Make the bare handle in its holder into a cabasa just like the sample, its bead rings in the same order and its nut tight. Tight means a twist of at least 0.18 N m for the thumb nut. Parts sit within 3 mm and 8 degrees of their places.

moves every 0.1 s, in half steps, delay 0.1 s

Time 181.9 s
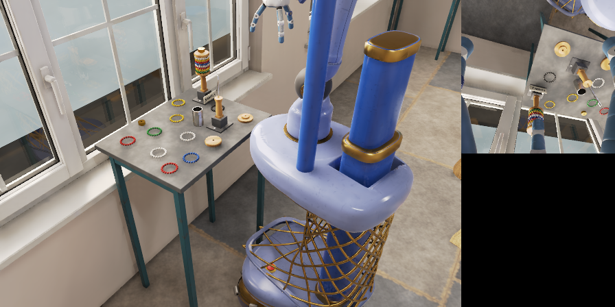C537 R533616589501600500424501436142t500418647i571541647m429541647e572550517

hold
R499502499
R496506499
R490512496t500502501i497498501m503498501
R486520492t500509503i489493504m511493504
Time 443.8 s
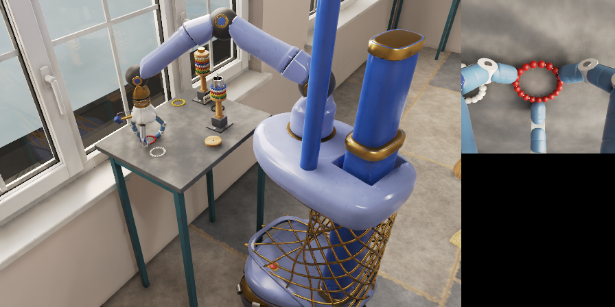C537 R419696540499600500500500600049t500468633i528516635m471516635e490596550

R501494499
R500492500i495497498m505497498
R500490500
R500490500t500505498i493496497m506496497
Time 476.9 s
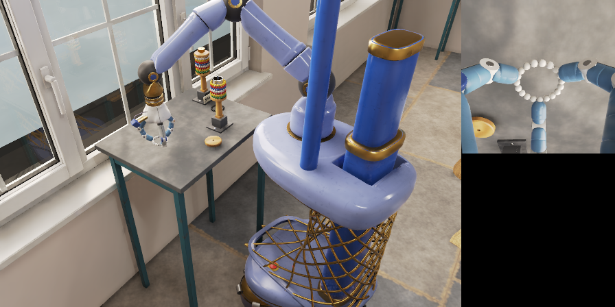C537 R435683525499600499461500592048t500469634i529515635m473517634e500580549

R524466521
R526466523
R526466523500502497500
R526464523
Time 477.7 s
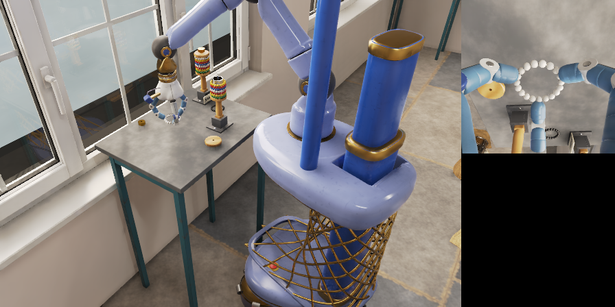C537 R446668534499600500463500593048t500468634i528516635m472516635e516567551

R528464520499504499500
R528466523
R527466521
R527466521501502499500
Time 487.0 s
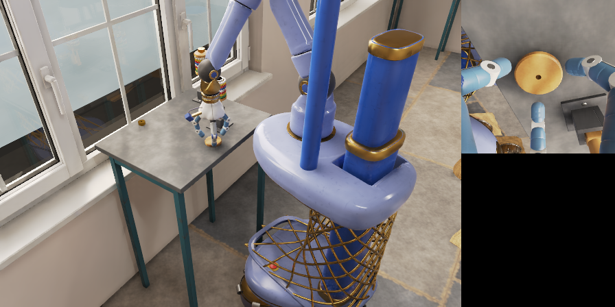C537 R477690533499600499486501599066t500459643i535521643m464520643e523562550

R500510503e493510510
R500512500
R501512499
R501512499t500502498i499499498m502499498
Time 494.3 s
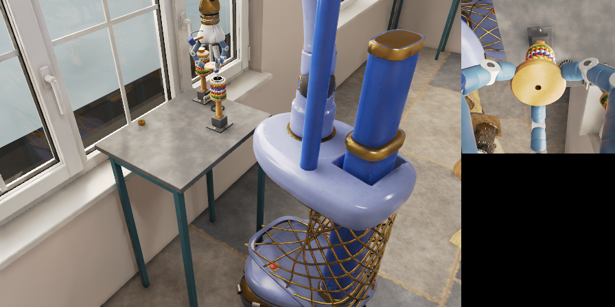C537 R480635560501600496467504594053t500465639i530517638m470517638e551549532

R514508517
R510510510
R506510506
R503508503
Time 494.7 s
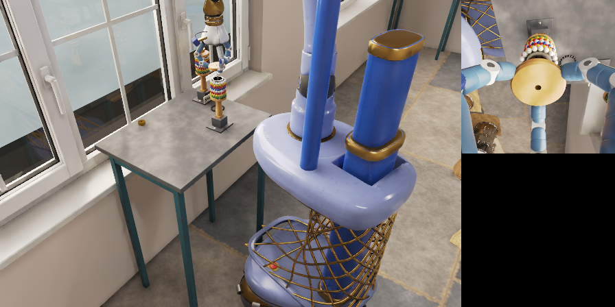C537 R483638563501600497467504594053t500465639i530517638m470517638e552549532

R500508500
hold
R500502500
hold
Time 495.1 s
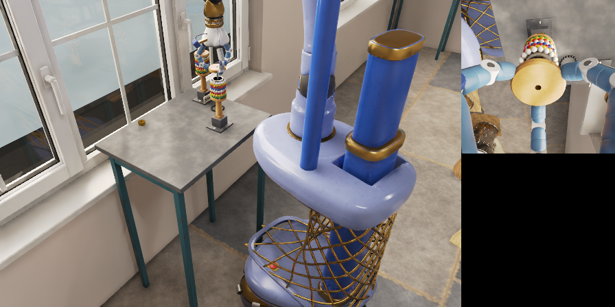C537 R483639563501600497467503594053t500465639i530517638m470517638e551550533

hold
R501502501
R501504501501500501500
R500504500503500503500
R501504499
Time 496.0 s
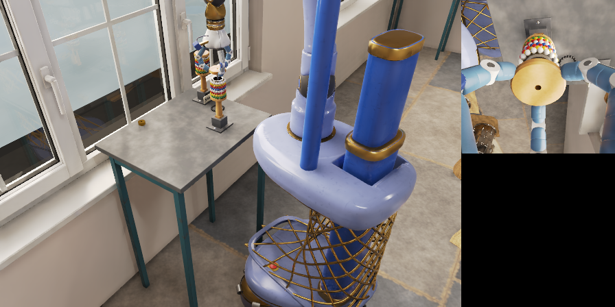C537 R483640563499600498467501594053t500465639i530517638m470517638e552549531

R500502500
R500502500
R500504500
hold
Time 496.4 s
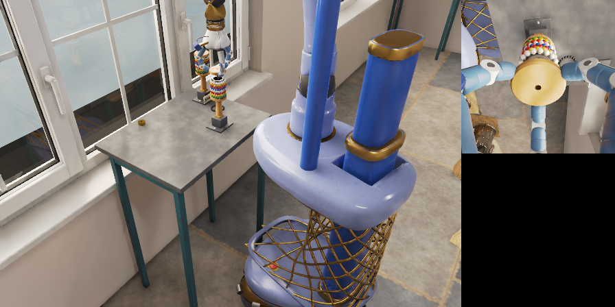C537 R483641563499600498467501594053t500465639i530517638m470517638e552549532

hold
hold
R501502501
hold
R500506500
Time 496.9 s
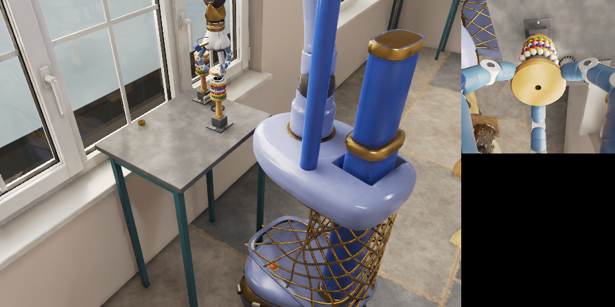C537 R483642563499600498467501594053t500465639i530517638m470517638e552549532

R499510499
R499510499
R500508500
R501510499
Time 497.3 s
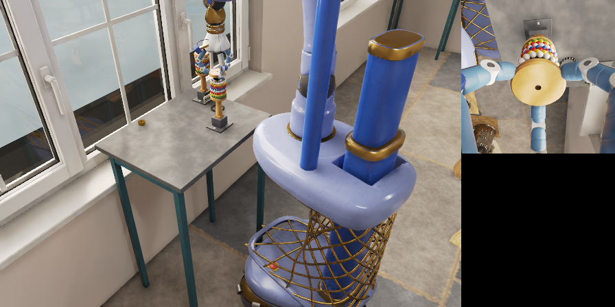C537 R483644563499600498467501594053t500465639i530517638m470517638e551550533

R501510499
R501510501
R501508501
R500506500
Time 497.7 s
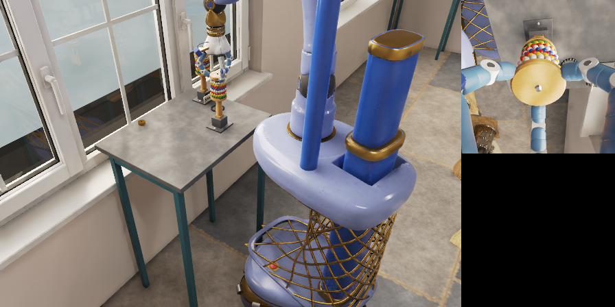C537 R483646563499600498467501594053t500465639i530517638m470518638e551550535

R499506499
R500506500e503502514
R500504503e503502511
R499504501e500500506
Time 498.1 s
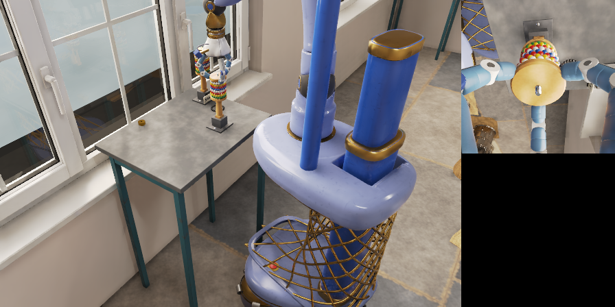C537 R483647563499600498467501594053t500465639i530517638m470517638e551550537

Re499500504
R500504500
hold
hold
Rt500507497i491495498m508494498
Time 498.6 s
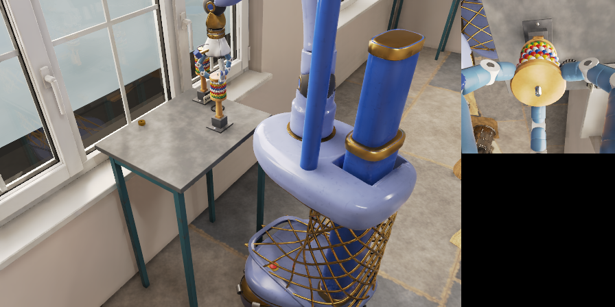C537 R483647563499600498467501594053t500465639i530517637m470517638e551550537

Rt500503500i497499503m502498503
Rt500488507i513507510m487507510
Rt500465510i530517511m470517511
Rt500455506i534519506m466520506
Ri530517500m470517500
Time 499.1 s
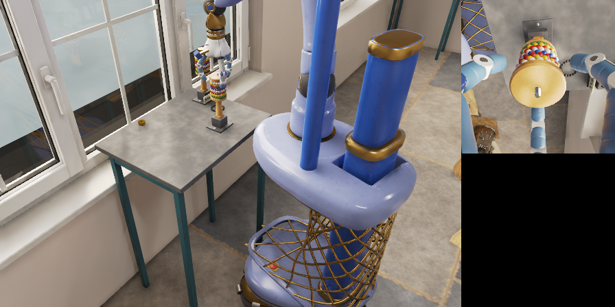C537 R483648563499600498467501594110t500435649i554531649m446531649e551550537

hold
Rt500495499m492505498
Rt500499500
Rt500499500
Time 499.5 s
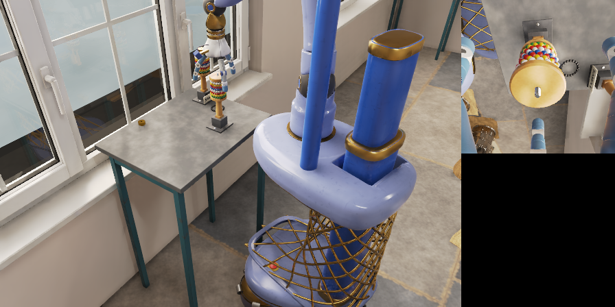C537 R483648563499600498467501594142t500419647i571541647m429541647e551550537

hold
R500494500500498500500
R500490500500494500500t500502500i498499500m502499500
R500482500500488500500t500504501i495497502m505497502
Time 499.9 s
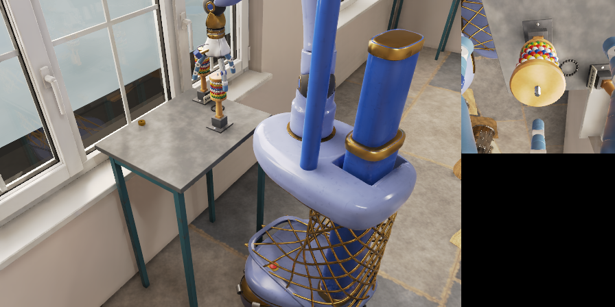C537 R483646563499600498464501593142t500419647i570540647m430540647e551550537

R500474500500482500500t500502500i499499500m502499500
R499466501500474500500t500501500i499499500m502499500
R496460501500470500500t500504501i494497502m506497502
R490464501501468499500t500503499i498499499m502499499
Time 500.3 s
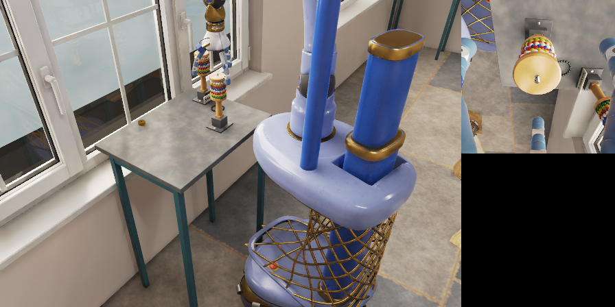C537 R482640563499600498449501586139t500422647i567539648m433539648e552549532

R483472500501466499500t500503499i498499499m502499499
R473482502500464500500t500502499i500500498m500499498
R465488502500464500500t500503500i498499499m502498499
R458494503500464500500t500504500i497498500m504498500
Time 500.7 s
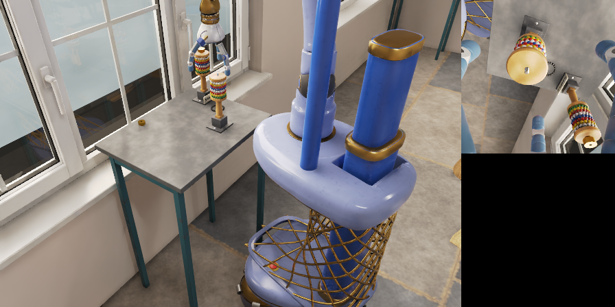C537 R477635563500600499428501569132t500426647i564537647m436537647e551551539

R455498503500464500500t500504500i496498500m504498500
R452500503500466500500t500503500i496498500m504498500e473526564
R451500504501466501500t500503500i496498500m504498500e471528558
R451500504501464501500i496498500m504498500
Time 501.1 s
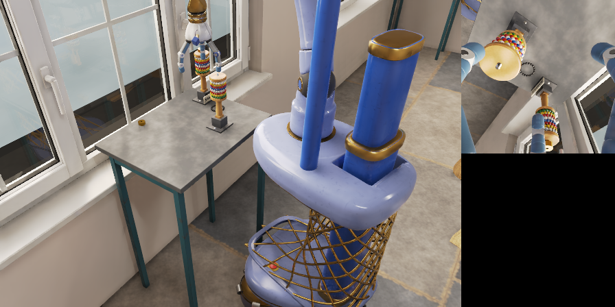C537 R466635564501600499412501547122t500430647i559535647m441534647e545556553

R452500500499464501500t500505500i496498500m504497500
R453504499499464501500t500503500i496498500m504497500
R456510502501466501500t500505500i496497500m504497500
R456516502501466501500t500502500i496497500m504498500
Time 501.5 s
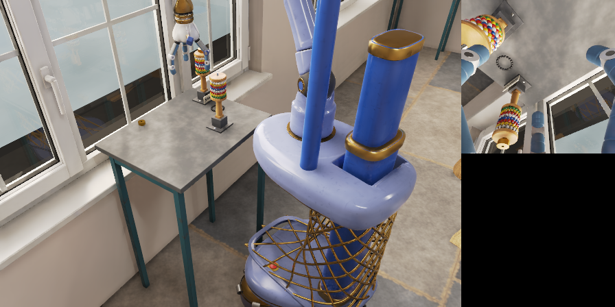C537 R456636565501600499402501521112t500435647i555532647m446531647e536563561

R458520500501466501500t500505500i496497500m505498500
R462528502501466501500t500503500i496498500m505498500
R465532502500466500500t500505500i496498500m505497500
R463534503499468501500t500508500i496498500
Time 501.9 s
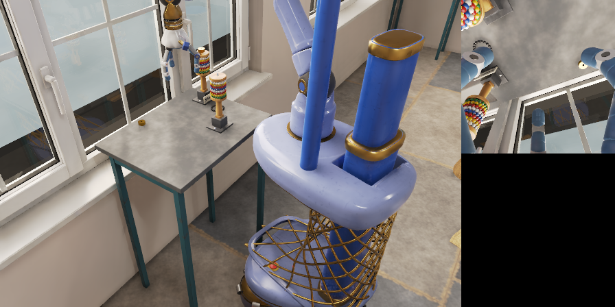C537 R446642565501600499400501492100t500440647i550529647m451528646e527570566

R463534503500468503500t500505500i496498500m504497500
R465536504501468501500t500507500i496498500m504498500
R465536504501466501500t500503500i496497500m505497500e465540519
R466536503500466500500t500507500i496497500m504498500
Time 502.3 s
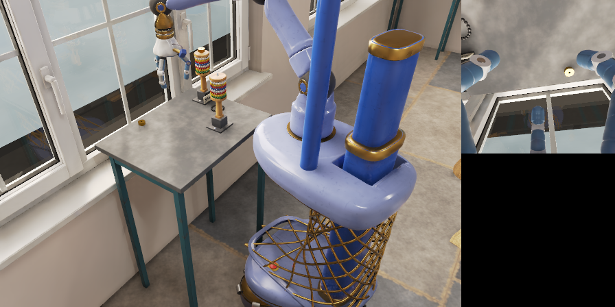C537 R439649566501600499405501470089t500447647i546527647m455526646e519578570

R466536500500468500500t500503500i496497500m504497500
R463536497500468503500t500503500i496498500m504498500
R463536500500468503500t500504500i496498500m504498500
R465534504501466501500t500505500i496498500m504498500
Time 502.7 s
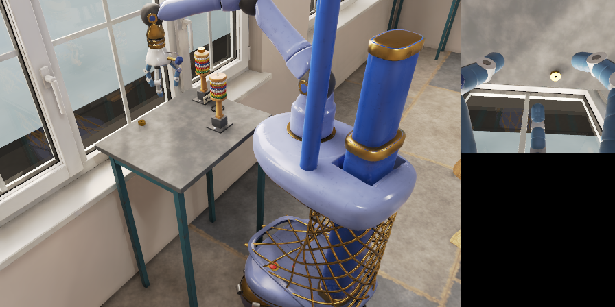C537 R431657566501600499415501447080t500451647i542524647m460523646e511586571

R463534503501466501500t500505500i496498500m504498500
R462536504501468501500t500505500i496498500m504497500
R463536506501468501500t500505500i496498500m504497500
R465534504500468500500t500505500i496498500m504498500
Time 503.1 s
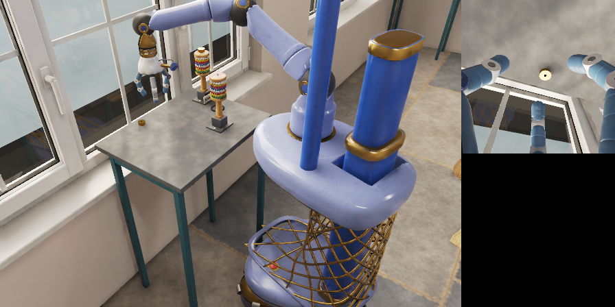C537 R422665567501600500431501427069t500458647i538522647m464521647e503595570

R465534504500468500500t500505500i496497500m504498500
R463536503500466503500t500505500i496497500m504498500
R465538502500466503500t500506500i496497500m504498500
R467538502501468501500t500505500i495498500m504498500
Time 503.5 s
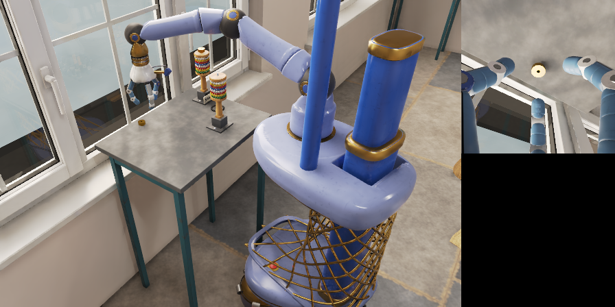C537 R413675567501600499455500411056t500465647i533518647m469518647e495604567

R473540502501468501500t500506500i495498500m504498500
R477542500501468501500i495498500m504497500
R479544501501470501500t500504500i495497500m504497500
R482540501501476501500i496497500m504498500
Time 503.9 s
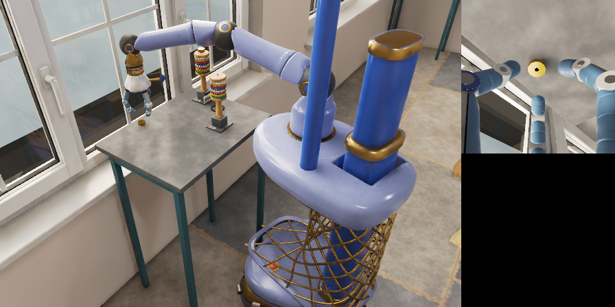C537 R408684568501600500477500403045t500470647i527516647m473515647e490613564

R489534503501480501500t500504499i496498499m504498499
R493522501501486501500t500501500i498499500m502499500
R496512501500492500500t500504499i496498499m503498499
R497504500t500499500i499499500m500500501
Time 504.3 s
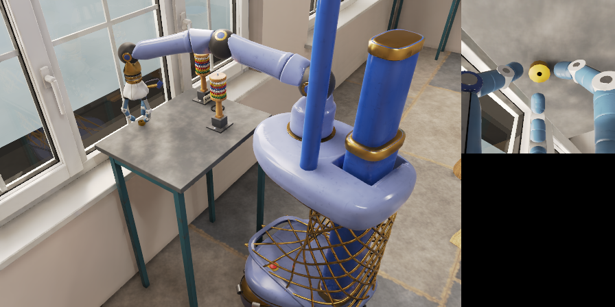C537 R407688568501600500486501401039t500473646i524514646m476514646e488617562

hold
R501500499
hold
hold
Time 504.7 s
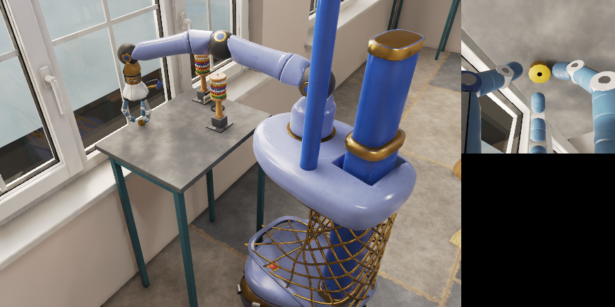C537 R407689568501600500486501401040t500472646i523513646m476514647e488617562

R501504499500492500500e503506506
R503508497500484500500t500502500i499500500m502499499e506506508
R503510497500482500500i497499499m504497498e504506507
R501510499500482500500t500506498i493496497m509495496
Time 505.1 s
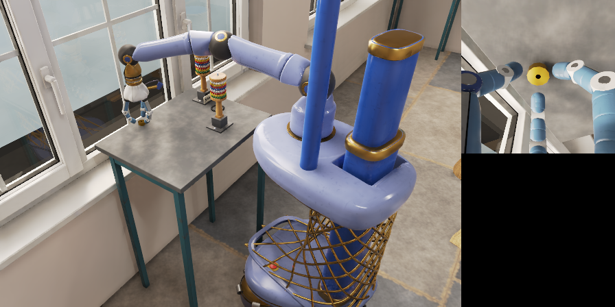C537 R407690567501600501497501400036t500473646i522513646m478513646e488619563

R500512500500484500500t500501500i500499500m501499500
R500512500500486500500t500504499i496498499m504498499
R500510500t500499501i502501502m497502502
R500508500t500501500i499499500m501499500
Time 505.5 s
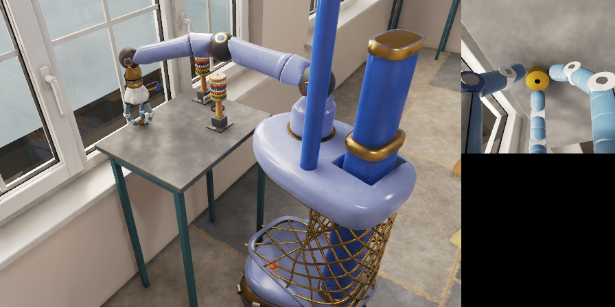C537 R407693567501600501505501400030t500476646i520511645m481511645e488620563

Rt500505499i494496498m506496498
Rt500501500i499500500m501500500
R503500500t500500501i500501501m500501501
Rt500499501i501501501m500501501
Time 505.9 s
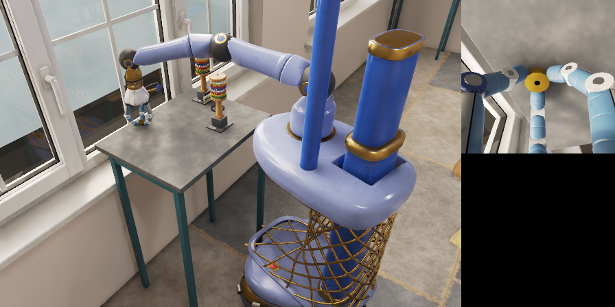C537 R407693567501600501505501400027t500477646i518511645m482510645e488620564

R500500500t500505499i494497498m506497498
Rt500510496i488493495m512493495
Rt500511496i488493494m512492494
Rt500508497i491494496m510494496
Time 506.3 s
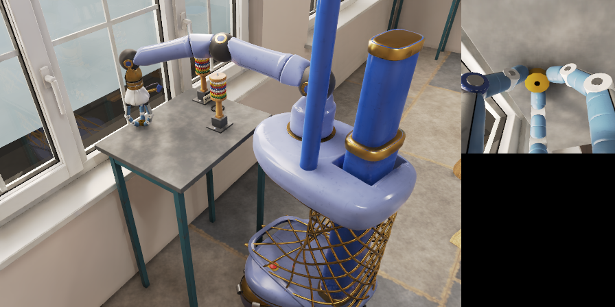C537 R407693567501600501505501400022t500480646i516510645m484509645e488620564

hold
Ri491494496
Rt500508497m510494495
hold
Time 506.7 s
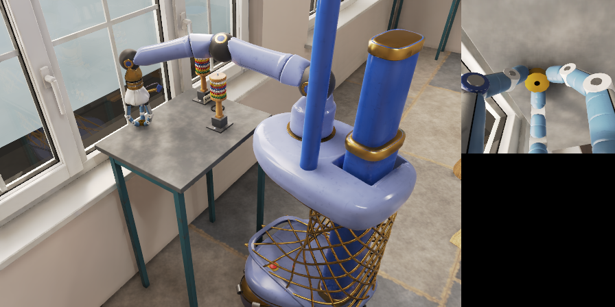C537 R407693567501600501505501400022t500480646i516509645m484509646e488620564

Rt500509496i490494495
Ri489494495m511494494
hold
Rm511493494
R500496500
R500494500
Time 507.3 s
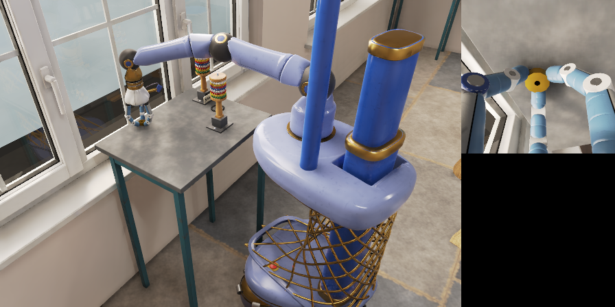C537 R407693567501600501505501400022t500480646i516509645m485509645e488620563

R500492500
R500490500
R500488500
R501488501
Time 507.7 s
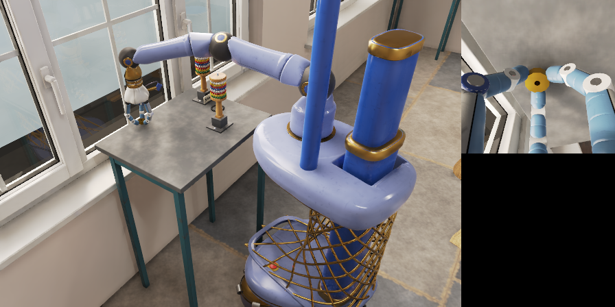C537 R407691567501600501505501400022t500480646i516509645m485509645e488619563

R501492501
hold
hold
R501496499
R506494497
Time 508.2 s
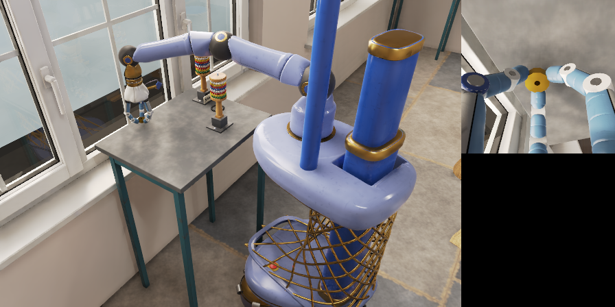C537 R407690567501600501505501400022t500480646i516509645m485509645e488619563

R510490499
R511486500500498500500
R517480500
R523476500500496500500
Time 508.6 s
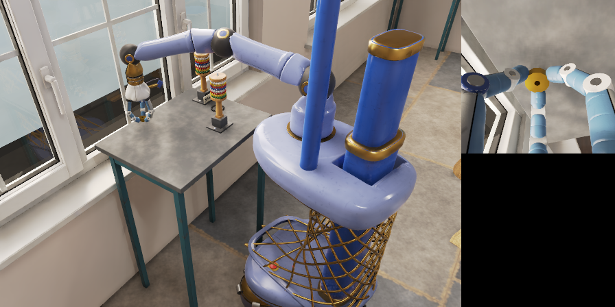C537 R409688567501600501506501400022t500480646i516509645m484509645e491615566

R530472498499494501500
R535468496497492500500
R541466496499490499500
R544464496501488499500
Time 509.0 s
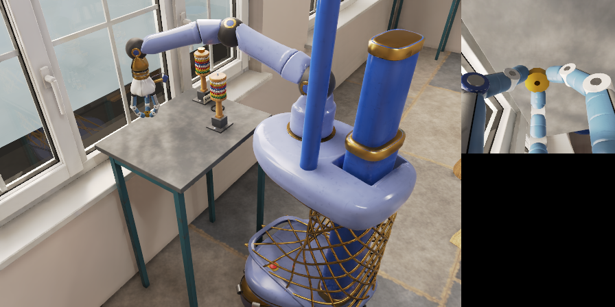C537 R416682566500600500511500401022t500480646i516509645m484509645e498607572

R544460496500486500500
R547458496499484499500e541468524
R548460497499482499500
R545460497499482499500
